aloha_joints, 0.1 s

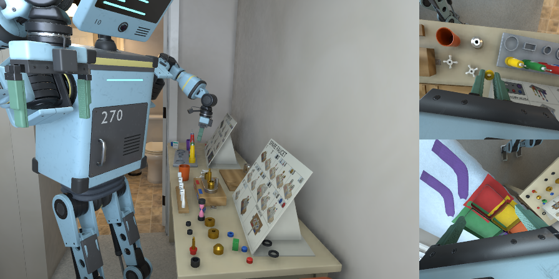R joints 122 77 -84 110 -74 115 -143, 337 -428 1233, 0 0 -100, 0 100 0, 110. L joints 63 125 -89 123 98 -68 22, 87 563 979, -19 -10 -98, -47 88 0, 20. Torso joints 514. Base. Camera 809 -761 1317, -44 87 -22, 89 45 4
[1.106, 2.181, -1.548, 2.139, 1.715, -1.178, 0.390, 0.18, 2.131, 1.347, -1.460, 1.921, -1.286, 2.014, -2.497, 1.00, 0.514, 0.000, 0.000, 0.000]

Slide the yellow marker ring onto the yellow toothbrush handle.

[1.102, 2.253, -1.619, 2.048, 1.766, -1.153, 0.277, 0.01, 2.129, 1.346, -1.462, 1.920, -1.287, 2.013, -2.498, 1.00, 0.514, 0.000, 0.000, 0.000]
